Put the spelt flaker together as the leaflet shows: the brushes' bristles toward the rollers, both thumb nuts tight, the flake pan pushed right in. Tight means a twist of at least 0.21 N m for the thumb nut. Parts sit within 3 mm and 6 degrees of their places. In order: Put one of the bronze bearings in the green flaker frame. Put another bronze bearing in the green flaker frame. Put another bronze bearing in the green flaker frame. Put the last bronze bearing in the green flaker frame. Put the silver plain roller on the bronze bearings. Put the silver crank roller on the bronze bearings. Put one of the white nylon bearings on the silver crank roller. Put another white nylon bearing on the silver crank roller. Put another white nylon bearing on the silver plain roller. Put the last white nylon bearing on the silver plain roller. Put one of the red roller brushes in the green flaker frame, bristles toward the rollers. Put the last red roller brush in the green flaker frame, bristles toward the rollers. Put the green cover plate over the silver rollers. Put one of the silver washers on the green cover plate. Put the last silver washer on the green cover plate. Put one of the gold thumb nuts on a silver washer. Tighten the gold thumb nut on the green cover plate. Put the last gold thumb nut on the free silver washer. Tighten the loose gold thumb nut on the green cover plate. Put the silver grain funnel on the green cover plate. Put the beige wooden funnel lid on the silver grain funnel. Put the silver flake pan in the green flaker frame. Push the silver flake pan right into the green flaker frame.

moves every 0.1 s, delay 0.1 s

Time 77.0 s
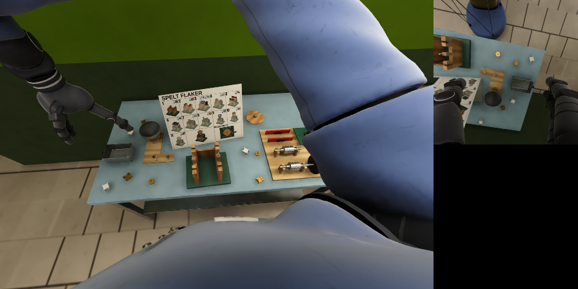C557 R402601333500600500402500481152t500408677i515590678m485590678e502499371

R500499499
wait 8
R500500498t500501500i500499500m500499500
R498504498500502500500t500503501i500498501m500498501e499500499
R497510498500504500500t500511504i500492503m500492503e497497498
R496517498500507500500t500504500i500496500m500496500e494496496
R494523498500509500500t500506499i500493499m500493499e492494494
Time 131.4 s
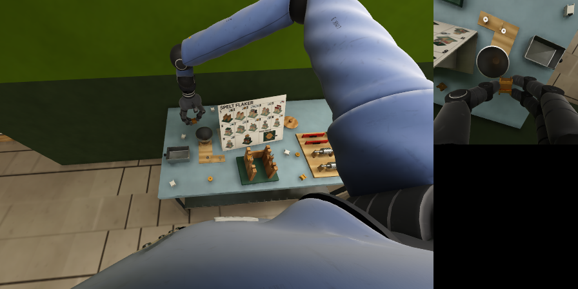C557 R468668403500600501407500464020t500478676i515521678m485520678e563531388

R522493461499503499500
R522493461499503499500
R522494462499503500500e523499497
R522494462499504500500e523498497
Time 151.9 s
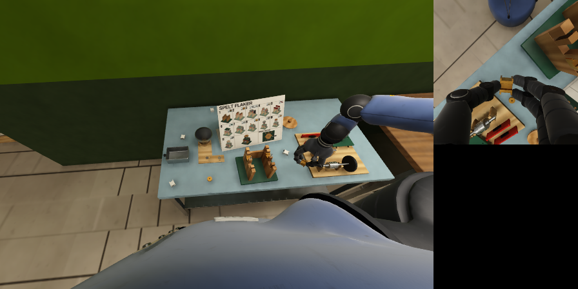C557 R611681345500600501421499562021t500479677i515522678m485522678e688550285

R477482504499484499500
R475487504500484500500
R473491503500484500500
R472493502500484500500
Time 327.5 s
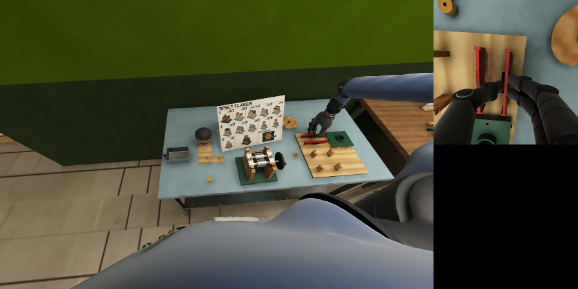C557 R660712410500600496492504600004t500486677i515513678m485513678e668557327

Rt500504498i500498499m500498499
Rt500507496i500495497m500496497
Rt500511495i500493497m500494497
Rm500493497
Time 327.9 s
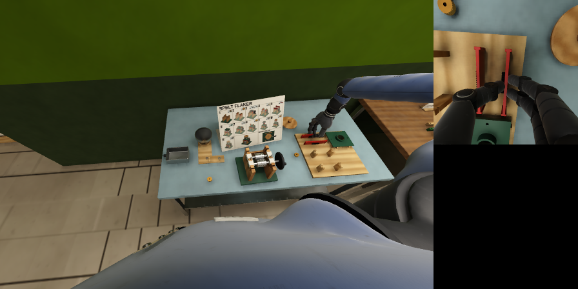C557 R660712410500600496492504600002t500488676i515512678m485512678e668557327

hold
Ri500493497
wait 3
R500497499
hold
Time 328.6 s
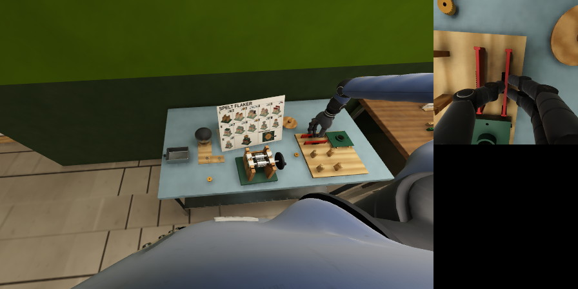C557 R660712410500600496492504600001t500488676i515512678m485512678e668557327

hold
hold
R499495499
R499492499
R499488498
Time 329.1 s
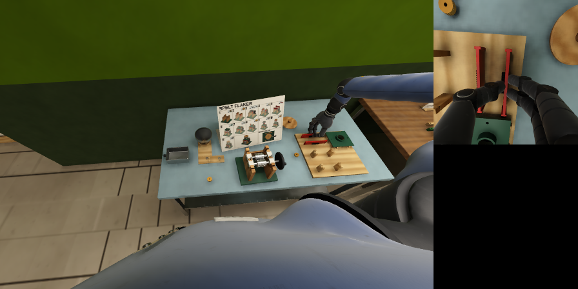C557 R661711410500600496492504600001t500488676i515512678m485512678e668556327

R499485498
R499481499
R500478499
R499476498
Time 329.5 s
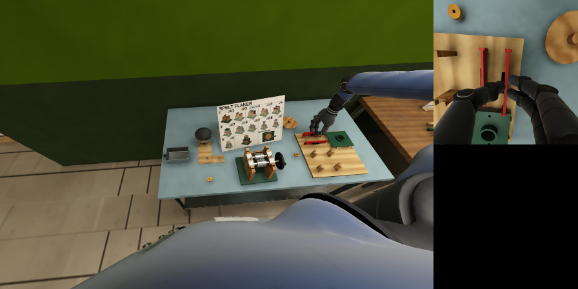C557 R660705410500600497492503600001t500488676i515512678m485512678e670554325

R498474498500499499500e502491498
R495474497500495499500e501490498
R492475494499491500500
R489478491499488500500
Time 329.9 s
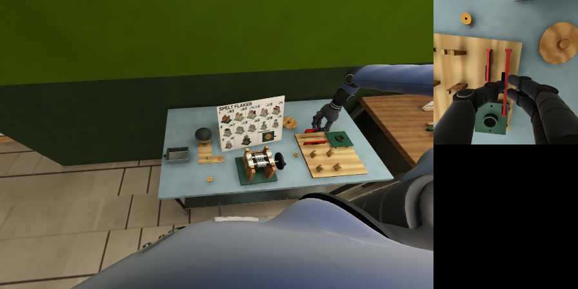C557 R659696410501600497487503599001t500488676i515512678m485512678e673552321

R486480490500485500500
R485479490500483500500
R485479490500483500500
R485479490499483500500
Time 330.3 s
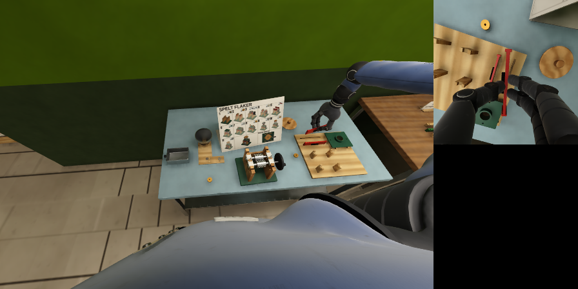C557 R654688406502600498465503594001t500488676i515512678m485512678e676549316

R486479490499484500500
R485479490499484500500
R485480489500483500500
R484483488500483500500
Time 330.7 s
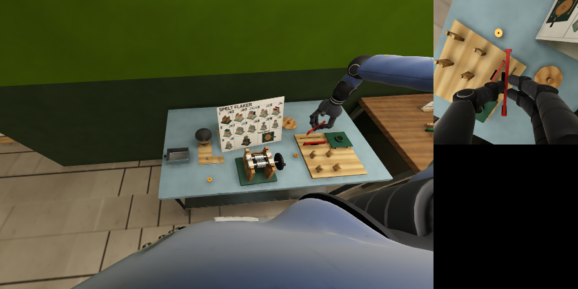C557 R648680402503600498443503582001t500488676i515512678m485512678e678547312

R484486488499484500500
R482489488499484500500
R482491488499483500500
R482493488499483500500
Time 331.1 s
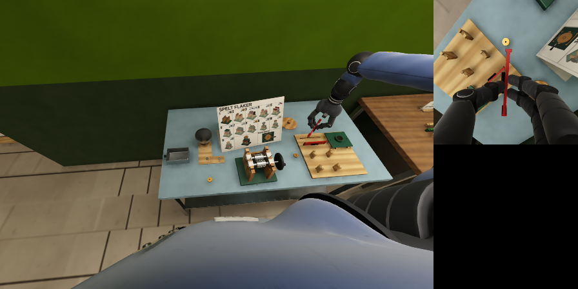C557 R641675398503600498424504565001t500488676i515512678m485512678e679546309

R482493488500483500500m500492497
R482493487500484500500
R482493486500484500500
R482493487499483501500
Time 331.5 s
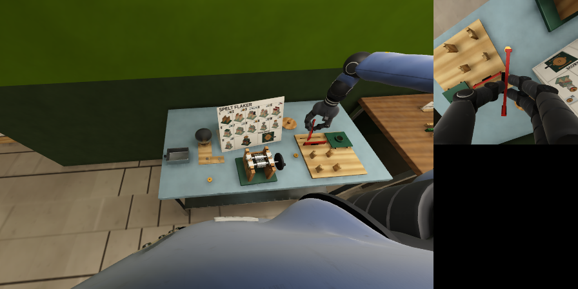C557 R633673393504600499410504544001t500488676i515512678m485512678e680546307

R482493487499483501500
R482493487500484500500
R482493487500484500500
R482493487500483500500
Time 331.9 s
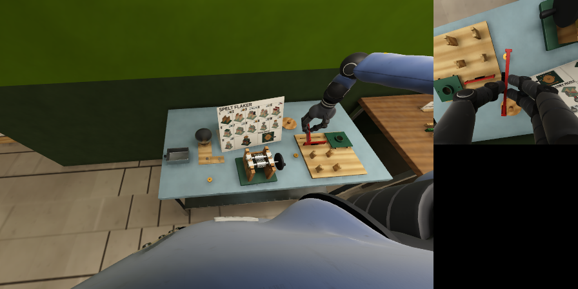C557 R626670388504600500402504520001t500488676i515512678m485512678e681546306

R482493487500483500500
R482493487499483500500
R482493487499483500500
R483493488500484500500
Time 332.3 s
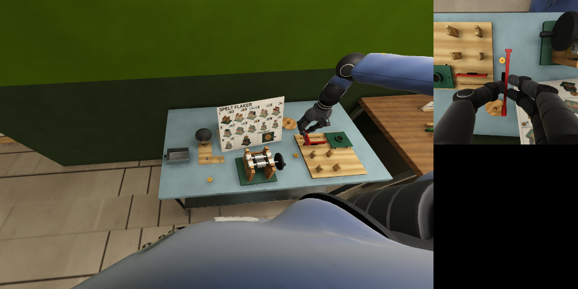C557 R619668383504600500400504495001t500488676i515512678m485512678e681546306

R483493488500484500500
R482493487500483500500
R482493487499483500500
R482493487499484500500
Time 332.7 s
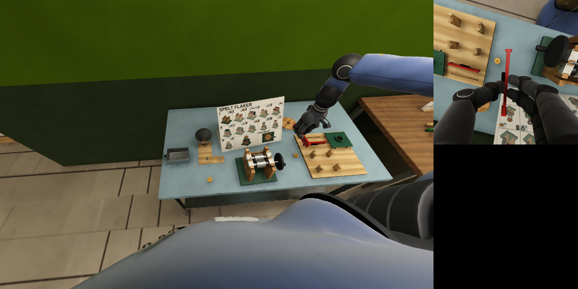C557 R612666378504600502405504470001t500488676i515512678m485512678e681546306

R480495486500484500500
R479497484500483500500
R478498482499483501500
R477498482499484501500
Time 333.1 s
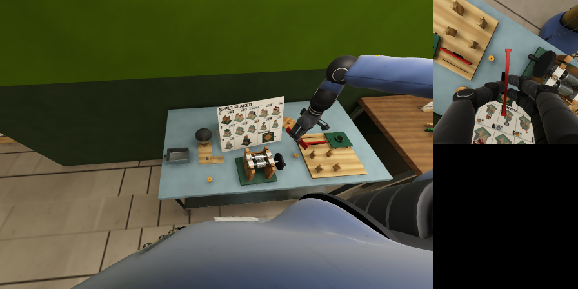C557 R603665372504600502415504447001t500488676i515512678m485512678e680546308

R477499482499484500500
R477499482500483500500e494487509
R477499483500483501500
R475498481500482501500
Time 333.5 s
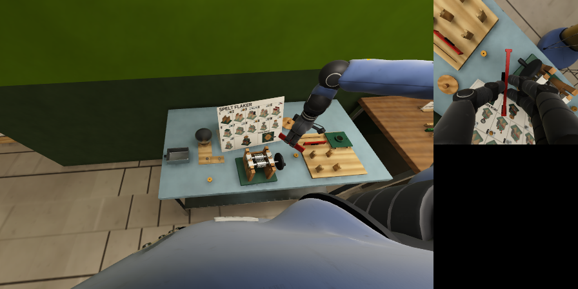C557 R594665366503600502430504429001t500488676i515512678m485512678e678545311

R476499480499482500500
R477500482499483500500
R476499483499484501500
R476499482500484501500e492498512
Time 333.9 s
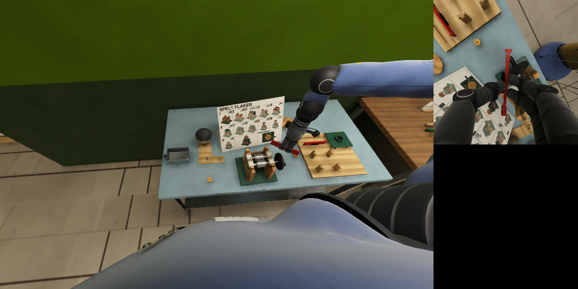C557 R584665358502600502452503413001t500488676i515512678m485512678e675542318

R477499481500483500500
R476499482499483500500
R476499483499484500500
R478500483500484501500
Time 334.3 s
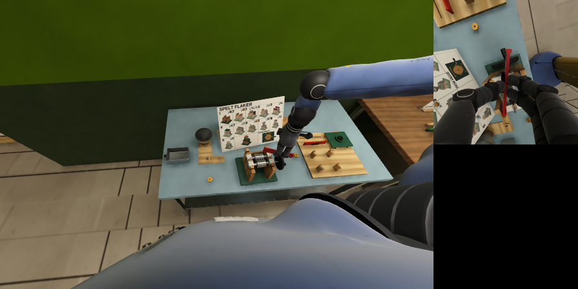C557 R574665351502600502475502403001t500488676i515512678m485512678e670541326

R479500483500484501500
R480499483499486500500e489498515
R481499485499487500500e488497515
R483500488500488500500
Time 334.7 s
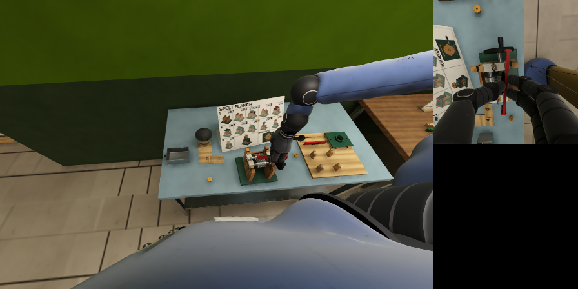C557 R565665344501600502497502400001t500488676i515512678m485512678e664540335

R485502489500490500500
R489506491499493501500
R493511493499495501500
R497514496
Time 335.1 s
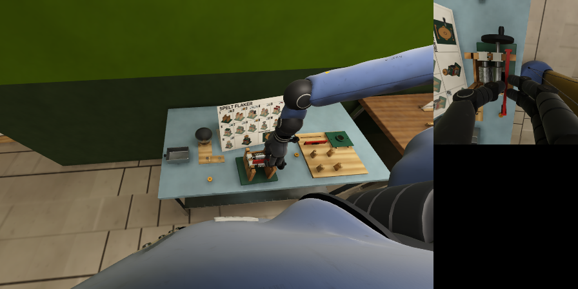C557 R560666340500600501511501401001t500488676i515512678m485512678e659540341

R498515498
R499513498
R499512498
R499510499501500500500
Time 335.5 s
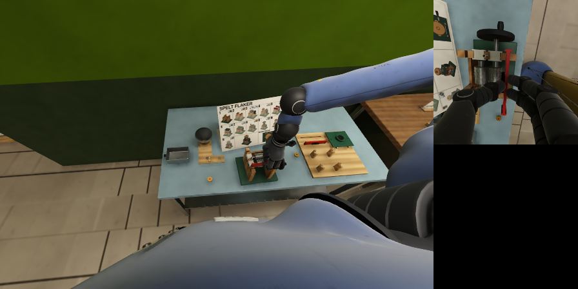C557 R560673340500600501512501401001t500488676i515512678m485512678e658544343

R499508498e502503499
R499505499e502501499
R499502499e504502497
R499501499t500508497i500493498m500492496e505503496
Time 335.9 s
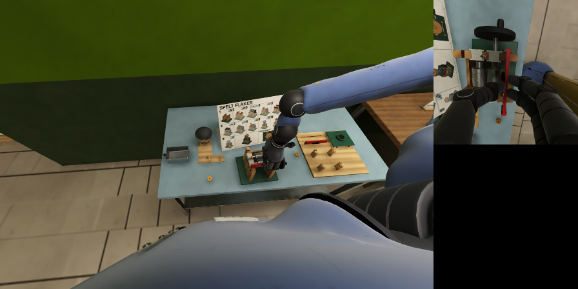C557 R560674340500600502512502401001t500488676i515512677m485512678e657543344

Re505503496
hold
hold
hold
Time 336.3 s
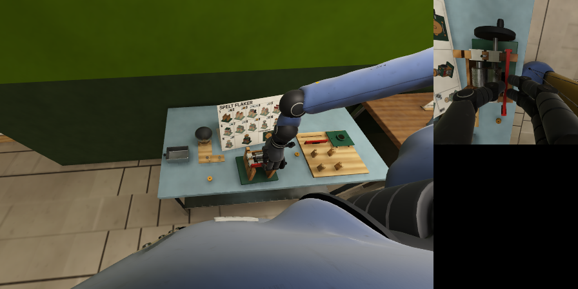C557 R560674340500600502512502401001t500488676i515512678m485512677e657543344

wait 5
R498499499
R498498499
R498498499
hold
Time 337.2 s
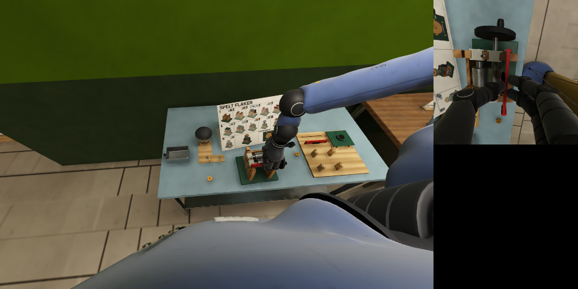C557 R560674340500600502512502401001t500488676i515512678m485512677e657543344

hold
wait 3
R499499498
hold
hold
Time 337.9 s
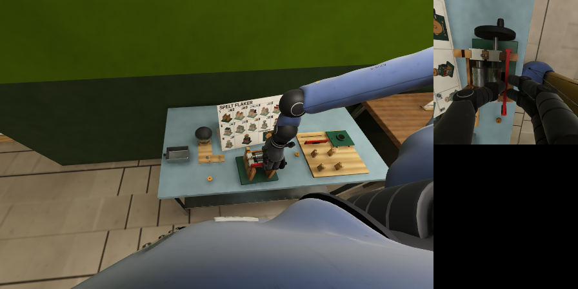C557 R559674340500600502512502401001t500488676i515512678m485512677e657543344

hold
R498499499499500500500
R498499499498500500500
R499499499498500499500
R499499498498500499500
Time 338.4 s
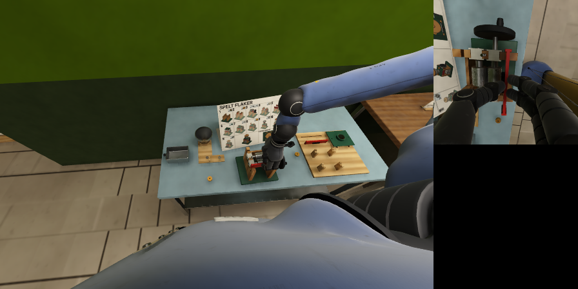C557 R559674340500600500512500401001t500488676i515512678m485512677e656543344

R499499499498500500500
hold
hold
R499498498
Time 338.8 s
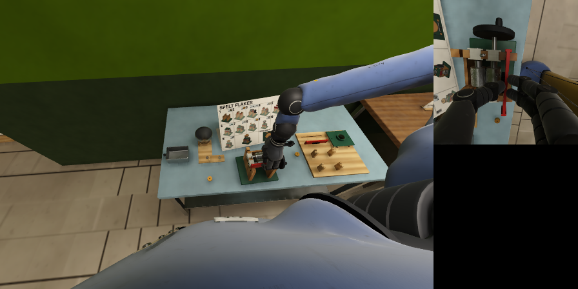C557 R559674340500600498512498401001t500488676i515512678m485512677e656543345

hold
R499499499
R499500499
hold
R499500499
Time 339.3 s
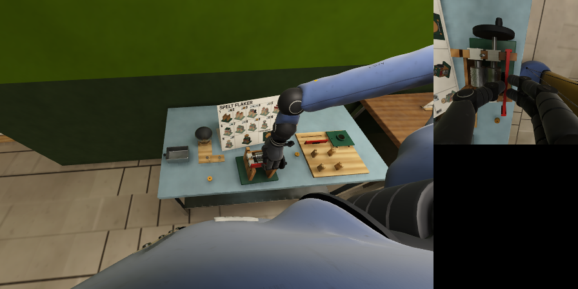C557 R559674340500600498512498401001t500488676i515512678m485512677e656543345

R499501499i500492497m500493498
hold
R499500499
R499500499
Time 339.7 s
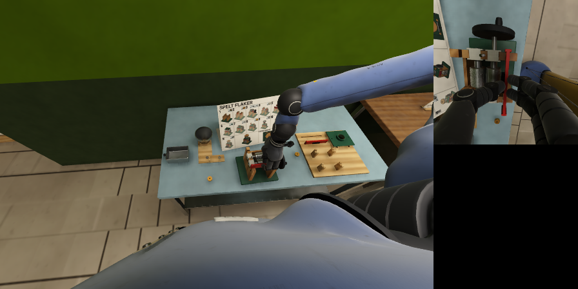C557 R559675340500600498512498401001t500488676i515512678m485512678e656543345

R499501498
R499501498
hold
hold
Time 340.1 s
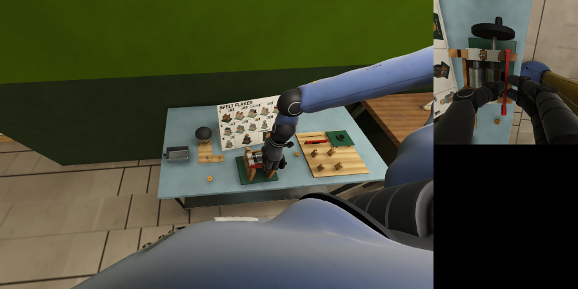C557 R559676340500600498512498401001t500488676i515512678m485512678e656544345

R498499499
hold
hold
hold
R500499498
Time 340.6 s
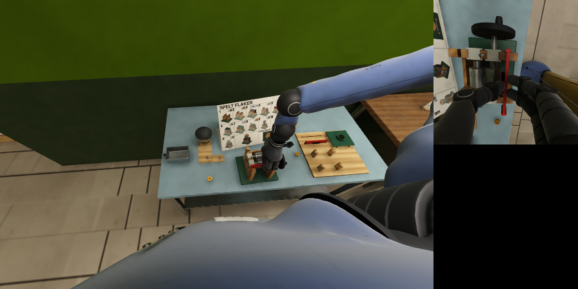C557 R559676340500600498512498401001t500488676i515512678m485512678e655544345

R500500498e507506494
R499501499e507509493
R499501499
R499501499e506508493
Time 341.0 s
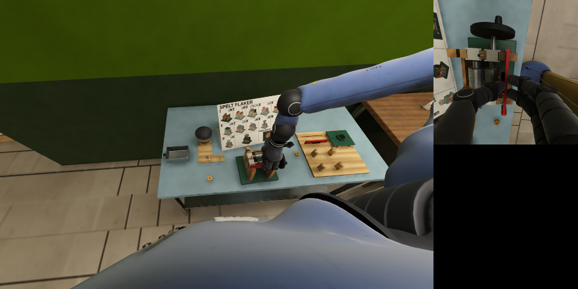C557 R559676340500600498512498401001t500488676i515512678m485512678e656546344

R499502498
R500502499
R499502499
R499502498
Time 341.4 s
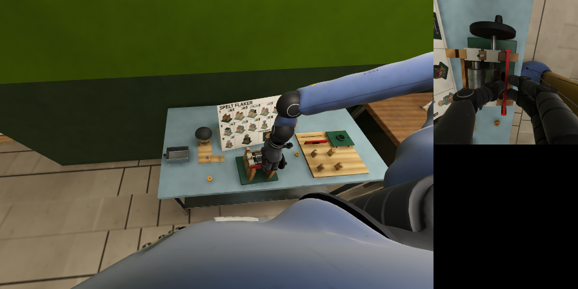C557 R559678340500600498512498401001t500488676i515512678m485512678e657548344

R499502499
R499502499
R499502499
R499501499
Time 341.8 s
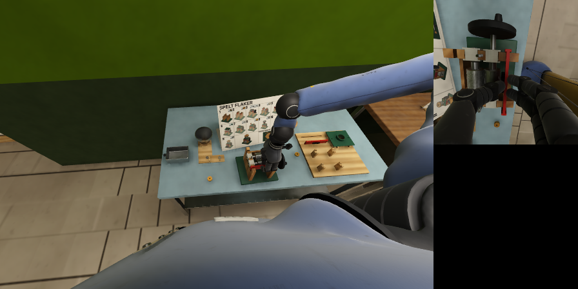C557 R559680340500600498512498401001t500488676i515512678m485512678e656549344

R499501499
R499502499
R499502499
R499501498
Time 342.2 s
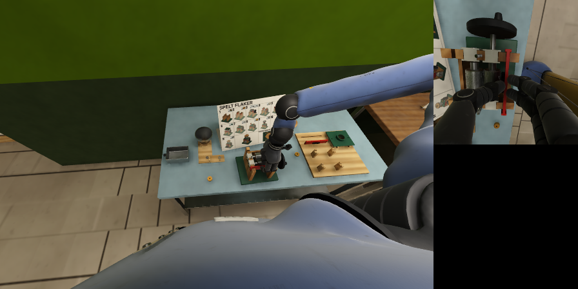C557 R559681340500600498512498401001t500488676i515512678m485512678e656550344

R499501498
hold
hold
hold
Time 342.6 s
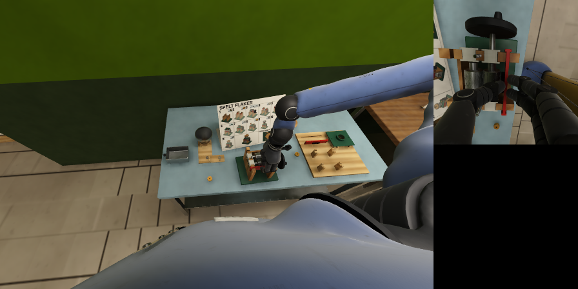C557 R559682340500600498512498401001t500488676i515512678m485512678e656551344

Rt500504498i500496498m500496498
R499498499t500501500i500499500m500499500
R499497499t500498500i500502500m500502500
R499496499t500497500i500503500m500503500
Rt500496500i500504500m500504500
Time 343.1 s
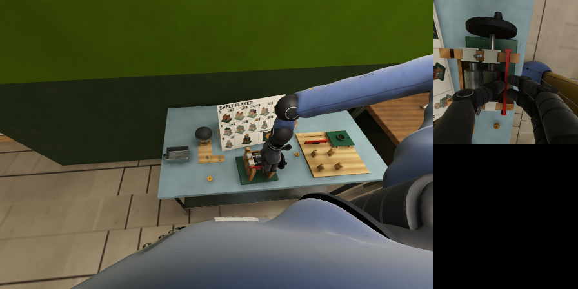C557 R559682340500600498512498401004t500486677i515513678m485513678e656551344

hold
Rt500497500
hold
Ri500501500m500501500
hold
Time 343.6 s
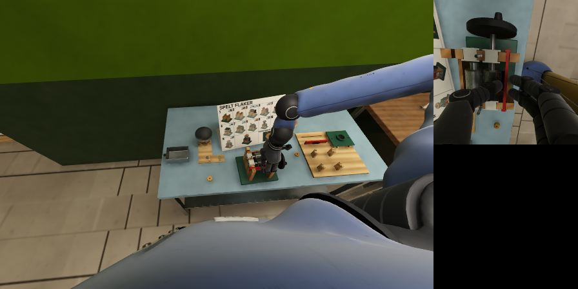C557 R559681340500600498512498401012t500482677i515516678m485516678e656550344

hold
R499495498
R499491498
R499486499
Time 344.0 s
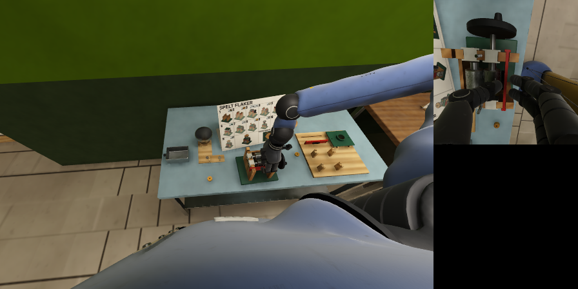C557 R559680340500600498512498401013t500481677i515517678m485517678e656550344

R499482499
R499477498
R500474499
R504475503e510486488
